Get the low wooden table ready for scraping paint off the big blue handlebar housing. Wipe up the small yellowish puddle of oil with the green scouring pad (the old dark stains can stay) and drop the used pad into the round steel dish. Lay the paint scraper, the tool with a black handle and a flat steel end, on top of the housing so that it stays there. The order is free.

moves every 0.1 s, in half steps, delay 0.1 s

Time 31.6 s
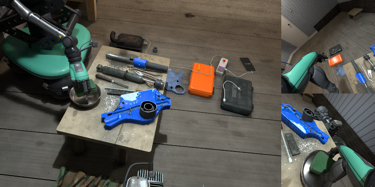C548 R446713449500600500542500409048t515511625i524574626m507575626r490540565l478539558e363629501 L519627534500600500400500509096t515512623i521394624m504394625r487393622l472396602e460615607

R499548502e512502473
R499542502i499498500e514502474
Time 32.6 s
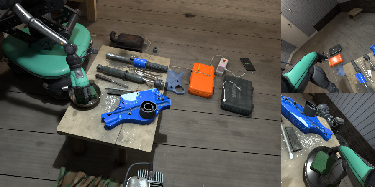C548 R446723449500600500542501409072t515503624i524591625m507591625r491540566l478539560e366630495 L518627534500600500400500509096t515512623i521394624m504394625r487393622l472396602e460614607

hold
hold
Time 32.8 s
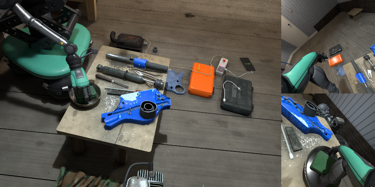C548 R446723449500600500542501409072t515503625i524590626m507590626r491540566l478539560e366630495 L519627534500600500400500509096t515512623i521394624m504394625r487393622l472396602e460614607

R500474500
R501452503500502500500t500502500i500498500m500497500
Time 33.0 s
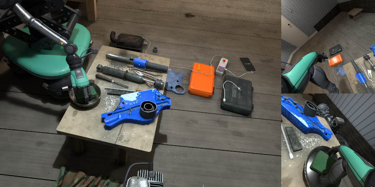C548 R446723449500600500542501409072t515503625i524590626m507590626r491540566l478539560e366630495 L519627534500600500400500509096t515512623i521394624m504394625r487393622l472396602e460614607

R503444511500506500500t500507500i500493500m500492500e477486488
R507452520500512500500t500511500i500489500m500488500e485488485
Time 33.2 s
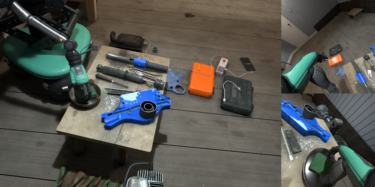C548 R446717450500600500541500409069t515504625i524589626m507588626r491540566l478539560e364628495 L519627534500600500400500509096t515512623i521394624m504394625r487393622l472396602e460614607

R514468528500522500500t500510500i500489500m500488500e505502496
R521484536500530500500t500510500i500488500m500487500e524514511
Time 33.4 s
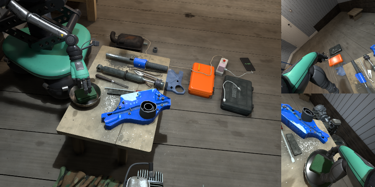C548 R447712452500600500536500407054t515512625i524581626m507580626r491540566l478539560e362627493 L519627534500600500400500509096t515512623i521394624m504394625r487393622l472396602e460614607

R526496541502536501500t500509500i500489500m500494500e537524515
R528500545502538501500t500509500i500494500m500495500e543524517 L500498500
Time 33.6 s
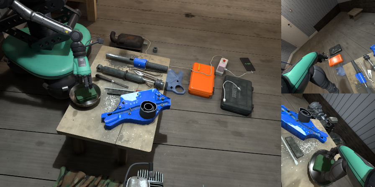C548 R449711456500600500525500403041t515517625i524574626m507572626r491540566l478539560e364628494 L519627534500600500400500509096t515512623i521394624m504394625r487393622l472396602e460614607

R528504545500538500500t500501499i499497499m500496499e549524515
R530502546500536500500t501506499i499495499m500494499r500500498l500500498e552522512
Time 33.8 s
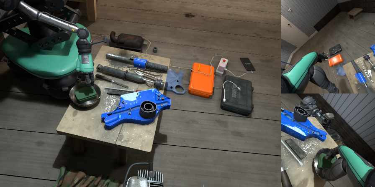C548 R452711461500600501511501401032t515523625i524570626m507570626r491540566l478539560e368631496 L519627534500600500400500509096t515512623i521394624m504394625r487393622l472396602e460614607

R527502546499536502500t500501500i500499500m500499500r499500500l501500500e552520512
R527500546499538502500t500506499i500498500m500499499r500500499l501500500e554518513
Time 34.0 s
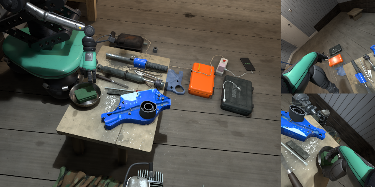C548 R455711466500600501497501400027t515524624i523567625m507567625r490540565l478539559e373633498 L519627534500600500400500509096t515512623i521394624m504394625r487393622l472396602e460614607

R527502546500538500500t499500500i500502500m500502500r500500501l500500501e555516512
R525504546502536501500e555514512
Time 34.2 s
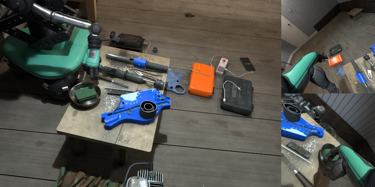C548 R457711469500600500487500401027t515525624i523567625m507567625r490540565l479539559e379635499 L519627534500600500400500509096t515512623i521394624m504394625r487393622l472396602e460614607

R526510544502532501500t500498501e556512510
R529514543502526501500e555508507
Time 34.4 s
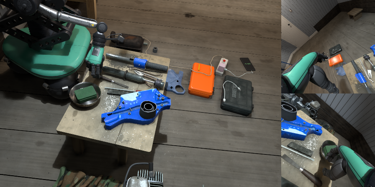C548 R460712475500600500470500404028t515525624i523568625m507568625r490540566l478539560e385637500 L519627534500600500400500509096t515512623i521394624m504394625r487393622l472396602e460614607

R526520541500514500500e546504500
R521520536e535502494
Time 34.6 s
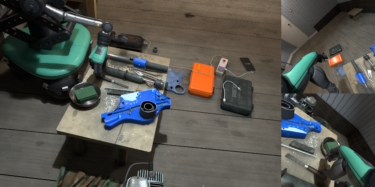C548 R463714480500600501462501407029t515525625i523569625m507568625r490540566l478539560e391638501 L519627534500600500400500509096t515512623i521394624m504394625r487393622l472396602e460614607

R512514520e520500493
hold
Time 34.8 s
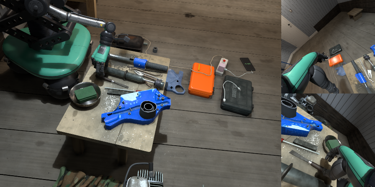C548 R465716483500600500462500408029t515525625i523569625m507568625r490540566l478539560e395638501 L519627534500600500400500509096t515512623i521394624m504394625r487393622l472396602e460614607

hold
hold
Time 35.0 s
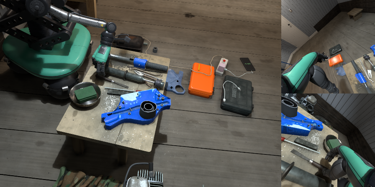C548 R466717483500600500462500408029t515525625i523569625m507568625r490540566l478539560e396638500 L519627534500600500400500509096t515512623i521394624m504394625r487393622l472396602e460614607

R495520502e505500491
R493540501500498500500e512498482
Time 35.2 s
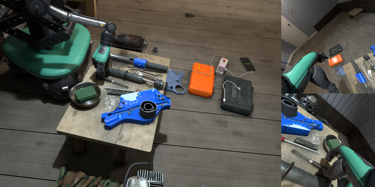C548 R466717483500600500462500407029t515525625i523569625m507568625r490540566l478539560e396638500 L518627534500600500400500509096t515512623i521394624m504394625r487393622l472396602e460614607

R495546502e519498478
R499540502502498501500e522496480
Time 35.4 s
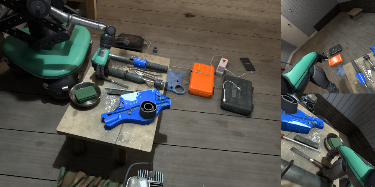C548 R465722484500600500463500407029t515525625i523569625m507568625r490540566l478539560e397638499 L519627534500600500400500509096t515512623i521394624m504394625r487393622l472396602e460614607

R500536500e523496483
R501530498e524496486
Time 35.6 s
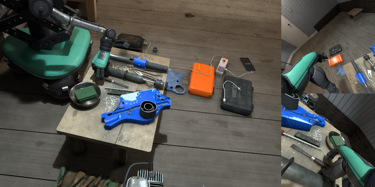C548 R465726484499600500463500407029t515525625i523569625m507568625r490540566l478539560e399637497 L519627534500600500400500509096t515512623i521394624m504394625r487393622l472396602e460614607

R498520499e514498491
R500506500
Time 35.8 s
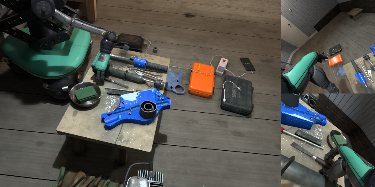C548 R465729483499600500463500407029t515525625i523569625m507568625r490540566l478539560e402637495 L519627534500600500400500509096t515512623i521394624m504394625r487393622l472396602e460614607

hold
Rt500504499i500499500m500498500
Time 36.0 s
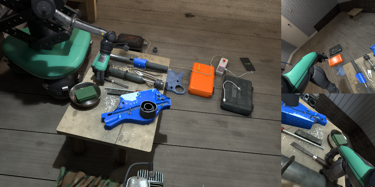C548 R465730484500600501463500407028t515525625i523569625m507568625r490540566l478539560e403637495 L518627534500600500400500509096t515512623i521394624m504394625r487393622l472396602e460614607

Rt500506500i500496500m500496500
Rm500496500
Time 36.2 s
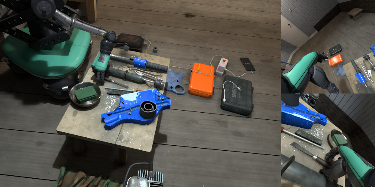C548 R465730484500600501463501407026t515527624i523568625m507567625r490540566l478539560e403637495 L519627534500600500400500509096t515512623i521394624m504394625r487393622l472396602e460614607

Rt500504500i500496500m500496500
Rt500500499i500496500m500495500
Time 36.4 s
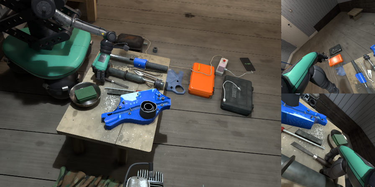C548 R465730484500600501463501407021t515529625i523565625m507565625r490540566l478539560e403637495 L519627534500600500400500509096t515512623i521394624m504394625r487393622l472396602e460614607

Ri500496500m499500500
Rt500504499i500501500m500499499
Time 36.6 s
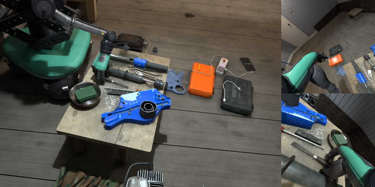C548 R465730484500600501463501407020t515529625i523564625m507564626r490540566l478539560e403637495 L519627534500600500400500509096t515512623i521394624m504394625r487393622l472396602e460614607

Rt501511498i500500499m500498499r500500498l501500499
Rt501516497i500497499m500494498r500500497l501500497
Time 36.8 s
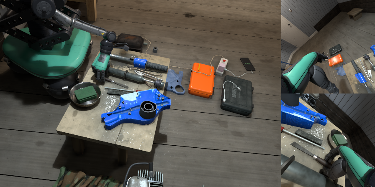C548 R465730484499600501463501407020t515529624i523563625m506564625r490540566l478539560e403637495 L519627534500600500400500509096t515512623i521394624m504394625r487393622l472396602e460614607

Rt501514496i499494498m499493497r500500497
Ri499493498m499492497r500500497l501500497
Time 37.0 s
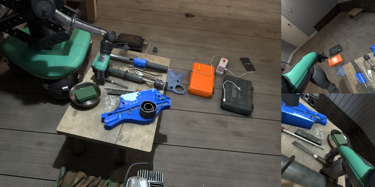C548 R465730484499600501463501407017t515532624i524564625m507564625r490540564l479539558e403637495 L519627534500600500400500509096t515512623i521394624m504394625r487393622l472396602e460614607

R500500500r500500497
R500498500r500500497l500500498
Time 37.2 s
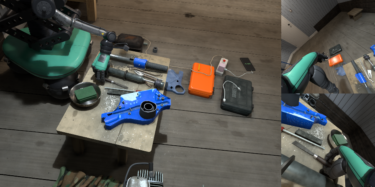C548 R465730484499600501463501407017t515532624i523564625m506564625r490540562l479539556e403637495 L519627534500600500400500509096t515512623i521394624m504394625r487393622l472396602e460614607

R500484500r500500497l500500498
R502468501
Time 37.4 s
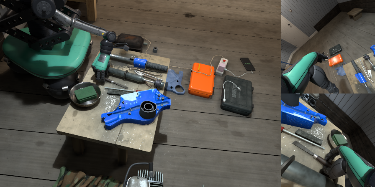C548 R465730484499600501463501407017t515532624i523563625m506564625r491540561l479539555e403637495 L519627534500600500400500509096t515512623i521394624m504394625r487393622l472396602e460614607

R504452497r500501497l500501498
R507442492
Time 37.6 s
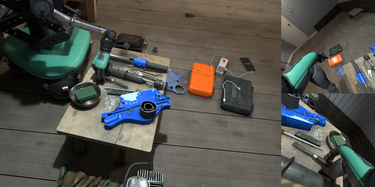C548 R465725484500600501463501407017t515532624i523563625m506563625r491540559l479539554e401637494 L519627534500600500400500509096t515512623i521394624m504394625r487393622l472396602e460614607

R510446490
R510460490r499501499l500501499
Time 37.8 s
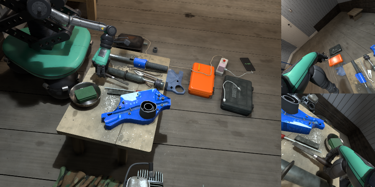C548 R466719483500600501463501407017t515532624i523563625m506563625r491541557l479540552e399637492 L519627534500600500400500509096t515512623i521394624m504394625r487393622l472396602e460614607

R507478492
hold
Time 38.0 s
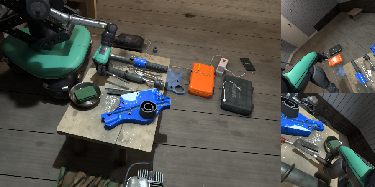C548 R467716482500600501463501407017t515532624i523563625m506563625r490541557l479541552e398636491 L519627534500600500400500509096t515512623i521394624m504394625r487393622l472396602e460614607

Rr500502499l500501499
hold
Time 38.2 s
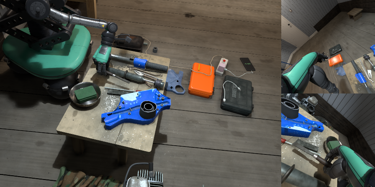C548 R467715481499600501463501407017t515532624i523563625m506563625r490542557l478541552e398636491 L519627534500600500400500509096t515512623i521394624m504394625r487393622l472396602e460614607

R504496497499498497500
R516486483501490498500
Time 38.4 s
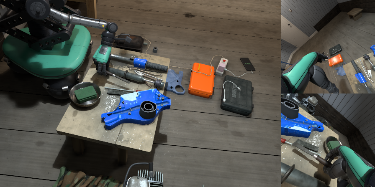C548 R467715481500600501463501407017t515532624i523563625m506563625r490543556l478542551e398636491 L519627534500600500400500509096t515512623i521394624m504394625r487393622l472396602e460614607

R529476468504480497500
R545474450505472496500e510484453
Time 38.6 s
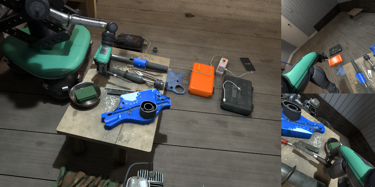C548 R468714480500600501466501406017t515532624i523563625m506563625r490543556l478542551e398636490 L519627534500600500400500509096t515512623i521394624m504394625r487393622l472396602e460614607

R557480440506466497500e517480448
R564486432506464497500e522480451
